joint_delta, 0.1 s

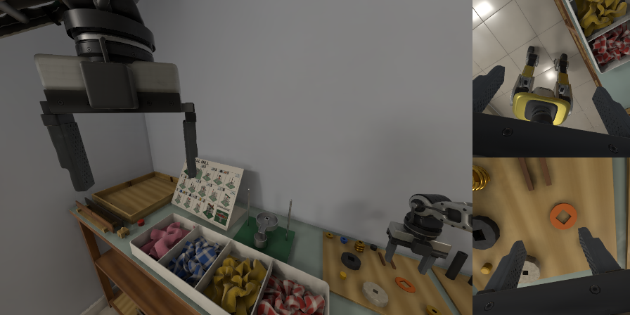R joints 83 90 -100 71 -85 73 27, 327 -636 935, 2 -1 -100, -73 -68 0, 66. L joints 123 16 -73 86 -57 115 -97, 340 32 1316, 0 0 -100, 0 -100 0, 110. Torso joints 475. Base. Camera 129 -28 1393, 91 -28 -30, -29 -96 0

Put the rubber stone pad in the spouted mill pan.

R483499490469523486465500 B500500500
